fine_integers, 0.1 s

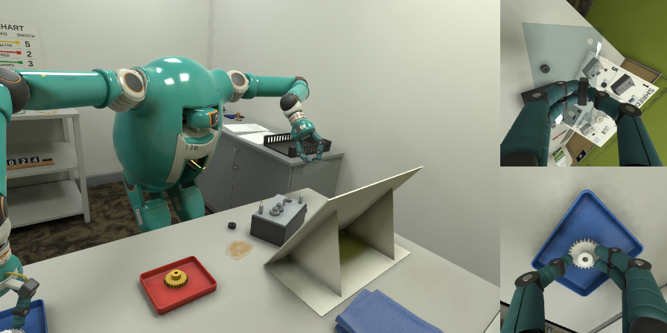R 401 -660 33, 0 -1 -100, 49 -87 1, 32, tips 0 -25 145, 12 24 146, -12 24 147. L 487 230 187, 69 -17 -71, 72 25 64, 8, tips 0 12 145, 12 -13 146, -12 -13 146. Base. Camera 936 -712 519, -58 74 -35, 76 64 9
40083,-66018,3276,30297,8014,-64,3164,0,-2498,14515,1151,2383,14637,-1152,2369,14662,48697,22975,18694,15261,18477,4329,830,0,1225,14489,1152,-1302,14622,-1151,-1328,14590,0,0,0

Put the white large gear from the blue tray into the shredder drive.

40093,-66018,3302,30295,8012,-56,1170,0,-1397,14515,1151,1283,14637,-1152,1169,14662,48689,22972,18705,15260,18479,4324,0,0,-294,13782,1152,235,13940,-1152,115,13983,2,-1,-1
